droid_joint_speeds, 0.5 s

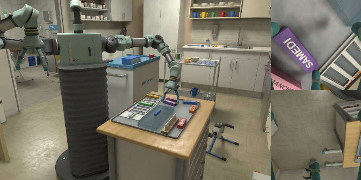R joints 104 53 -71 121 -123 143 107, 374 -253 392, 0 0 -100, 0 100 0, 142, tips 0 -82 147, 71 41 147, -71 41 147. L joints 41 97 -88 87 -62 50 -115, 253 582 44, 15 -33 -93, 39 -85 36, 130, tips 0 72 147, 63 -37 147, -63 -37 147. Torso joints 369. Base. Camera 1453 -159 584, -88 35 -31, 37 93 0

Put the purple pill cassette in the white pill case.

[0.00, 0.00, 0.00, 0.00, 0.00, 0.00, 0.00, 0.00, 0.000, 0.000, 0.000, 0.000, 0.000, 0.000, 0.000, 0.000, 0.000, 0.00, -0.01, 0.00, -0.01, 0.01, -0.01, 0.00, 0.14, 0.000, 0.004, -0.001, 0.004, -0.002, -0.001, -0.003, -0.002, -0.001, 0.000, 0.000, 0.000, 0.000]
